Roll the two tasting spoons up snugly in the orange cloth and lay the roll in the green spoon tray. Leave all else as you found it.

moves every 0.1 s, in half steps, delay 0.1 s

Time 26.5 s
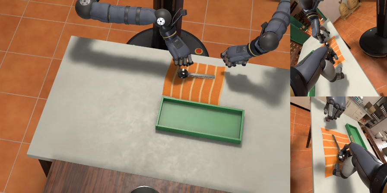C557 R534895551502600499571498430016t518525606i517569608m506543574r490540566l479539559e438850584 L587892545497600501597503477016t517475606i517431608m506457574r490460566l478461559e647850605

R476500532500440500500 L476512509
R477504531500442500500 L477514507
R481516524501452498500 L481524505
R485528517501464498500 L485532502
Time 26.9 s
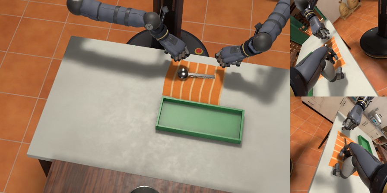C557 R529896558502600499594498466016t518525606i517569608m506543574r490540566l479539559e430848588 L582895547497600501597503477016t517475606i517431608m506457574r490460566l478461559e646851604

R492536509500480500500 L492538502
R498536503 L497536501
R500524500 L502524501
R500508500
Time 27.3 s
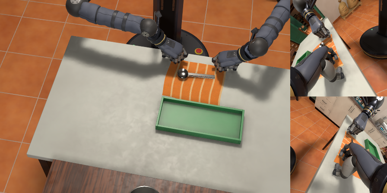C557 R528903559503600500597498478016t518525606i517569608m506543574r490540566l479539559e428852590 L580903547497600501597503477016t517475606i517431608m506457574r490460566l478461559e645854604

hold
hold
R500506500 L498504499
R502518501 L499516497498500499500
R501522503 L499522497
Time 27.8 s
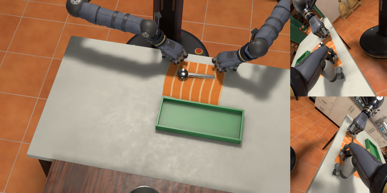C557 R528904559503600500597497478016t518525606i517569608m506543574r490540566l479539559e428853590 L581904547497600501597503477016t517475606i517431608m506457574r490460566l478461559e645854604

R499518502 L500516500
R500518500500500500500t500504501i500496501 L497516501500500500500t500496501i500504501
R504516498t501504501 L495512501t501496501
R507516497i500496501 L495512501i500504501
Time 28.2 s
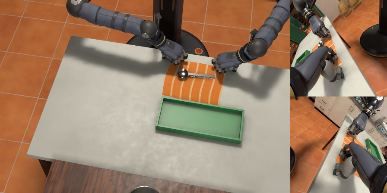C557 R528905559503600499597497478015t517526605i517568607m506543574r490540566l479539559e428854590 L580905547498600499597502478015t517475606i517432607m506457574r490460566l478461559e645855604

R507514497t501503501i501496501 L495512501t501497501i500504501
R505514499i501496501 L495510501i501504501
R508512498t500503501i500496501 L492510502t500497501i500504501
R508512498t501503501i500496501 L492510502t500497500i500504501
